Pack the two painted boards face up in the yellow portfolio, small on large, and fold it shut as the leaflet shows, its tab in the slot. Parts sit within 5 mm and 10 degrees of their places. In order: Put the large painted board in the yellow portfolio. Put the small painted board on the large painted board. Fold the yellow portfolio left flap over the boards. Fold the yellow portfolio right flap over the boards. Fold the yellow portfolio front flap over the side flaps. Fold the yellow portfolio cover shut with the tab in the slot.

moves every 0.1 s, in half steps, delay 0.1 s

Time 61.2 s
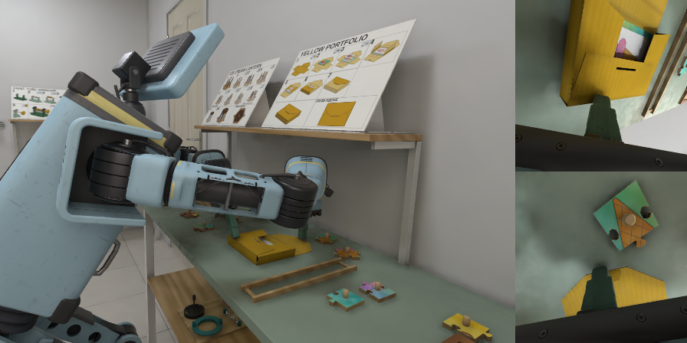C508 R534587481500600500552500415000e514539407 L483581459531581450542441431000e428538554

R522496512
R519498509
R512500508
hold
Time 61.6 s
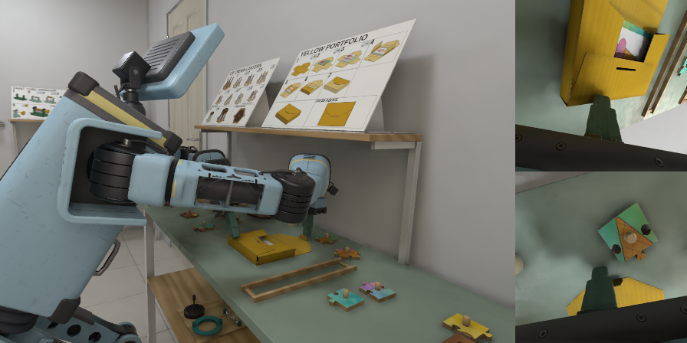C508 R537587484500600500553500415000e514537410 L483581459531581450542441431000e428538554

hold
hold
hold
hold
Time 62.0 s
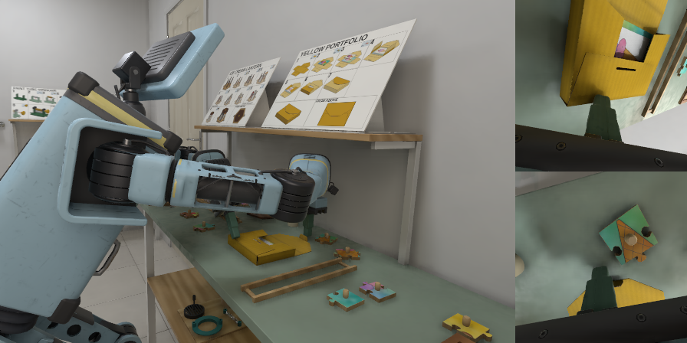C508 R537587484500600500553500415000e514537411 L483581459531581450542441431000e428538554

R495508494
R489514488500502500500
R488512489
R492504494
